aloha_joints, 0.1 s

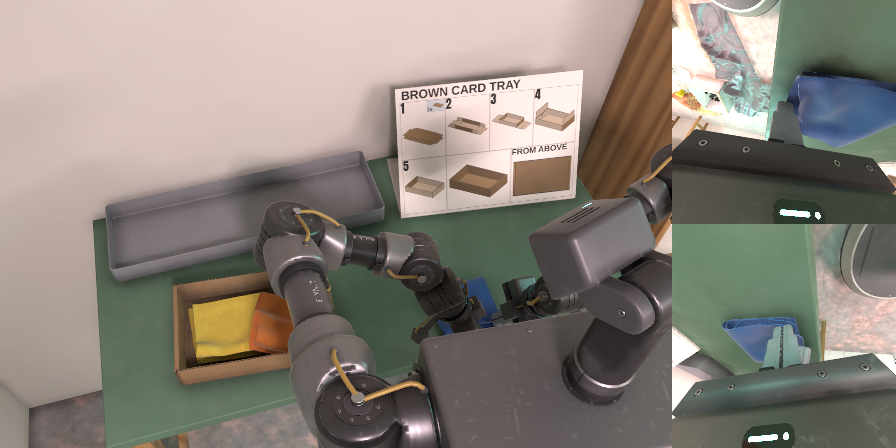R joints 80 23 -116 130 -56 -48 91, 387 -98 27, 32 28 -91, -94 -3 -34, 2. L joints 77 11 -112 112 -42 -21 94, 368 -46 18, -3 -47 -88, 100 7 -7, 0. Torso joints 801. Base. Camera -204 322 1203, 60 -9 -79, -18 -98 -2
[1.352, 0.195, -1.949, 1.948, -0.725, -0.362, 1.633, 0.00, 1.396, 0.395, -2.029, 2.272, -0.978, -0.835, 1.587, 0.01, 0.801, 0.000, 0.000, 0.000]

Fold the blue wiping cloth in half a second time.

[1.349, 0.194, -1.951, 1.941, -0.724, -0.359, 1.630, 0.00, 1.409, 0.376, -2.038, 2.263, -0.993, -0.813, 1.614, 0.00, 0.800, 0.000, 0.000, 0.000]
